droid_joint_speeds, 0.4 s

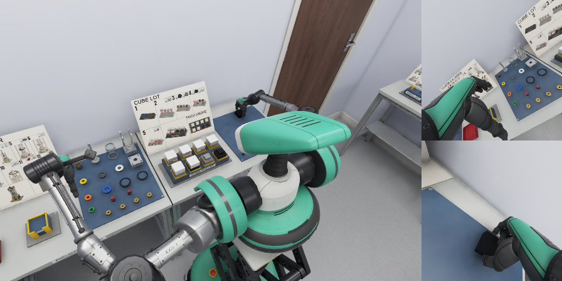R joints 87 48 -93 56 83 -40 11, 687 -386 22, 0 -1 -100, 100 2 0, 28, tips 15 17 124, 15 77 125, 7 43 71, -9 41 63, -21 40 57. L joints 68 115 -41 96 112 -73 -11, 369 565 332, -1 0 -100, -100 1 1, 96, tips 15 12 123, 21 -106 124, 4 -106 125, -13 -107 122, -28 -104 102. Torso joints 229. Base. Camera -225 442 1017, 57 -39 -72, -51 -86 6

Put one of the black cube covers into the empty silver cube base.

[0.17, 0.11, -0.11, 0.23, -0.04, -0.09, 0.15, 0.87, 0.001, 0.008, -0.001, 0.002, -0.007, -0.003, 0.000, 0.000, -0.011, -0.001, 0.000, -0.008, -0.001, 0.001, -0.007, 0.00, 0.00, -0.01, 0.00, 0.00, 0.01, 0.00, 0.00, 0.000, 0.000, 0.000, 0.000, 0.000, 0.000, 0.000, 0.000, 0.000, 0.000, 0.000, 0.000, 0.000, 0.000, 0.000, 0.002, 0.000, 0.000, 0.000]
